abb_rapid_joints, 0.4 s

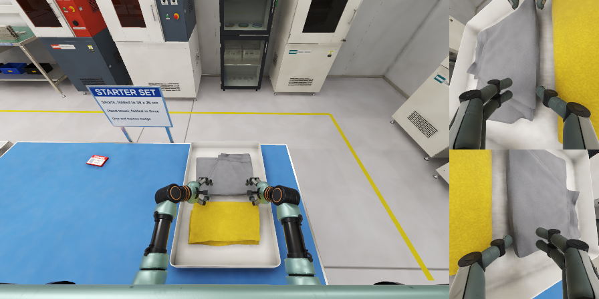R joints -8 -6 101 19 -63 -13, 488 -118 55, 49 37 -79, 85 0 53, 38, tips 0 -28 146, 12 27 147, -12 27 147. L joints -6 -8 96 28 -64 -19, 489 76 53, 45 -51 -73, -85 0 -53, 38, tips 0 28 146, 12 -27 146, -12 -27 146. Torso joints 824. Base. Head 0 50. Camera 129 0 781, 64 0 -77, 0 -100 0
T_ROB_R: MoveAbsJ [-8.2,-6.5,101.0,18.9,-63.3,-13.2], vmax, fine, tool0;
T_ROB_R: g_MoveTo 38.3;
T_ROB_R: Set_thumb [0.0,-28.3,145.7];
T_ROB_R: Set_index [11.5,27.0,146.6];
T_ROB_R: Set_middle [-11.5,27.1,146.8];
T_ROB_L: MoveAbsJ [-6.1,-7.6,96.1,27.8,-63.5,-18.6], vmax, fine, tool0;
T_ROB_L: g_MoveTo 38.0;
T_ROB_L: Set_thumb [0.0,28.2,145.5];
T_ROB_L: Set_index [11.5,-27.0,146.3];
T_ROB_L: Set_middle [-11.5,-26.7,146.5];
Set_torso [824.3];
Set_base [0.0,0.0,0.0];
Set_head [0.1,50.1];

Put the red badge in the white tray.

T_ROB_R: MoveAbsJ [-8.3,-6.1,104.7,19.8,-67.0,-12.2], vmax, fine, tool0;
T_ROB_R: g_MoveTo 38.6;
T_ROB_R: Set_thumb [0.0,-29.0,145.3];
T_ROB_R: Set_index [11.5,27.2,146.5];
T_ROB_R: Set_middle [-11.5,27.2,146.8];
T_ROB_L: MoveAbsJ [-6.3,-7.0,99.8,29.3,-67.0,-17.5], vmax, fine, tool0;
T_ROB_L: g_MoveTo 38.2;
T_ROB_L: Set_thumb [0.0,28.1,145.5];
T_ROB_L: Set_index [11.5,-27.4,146.2];
T_ROB_L: Set_middle [-11.5,-27.4,146.1];
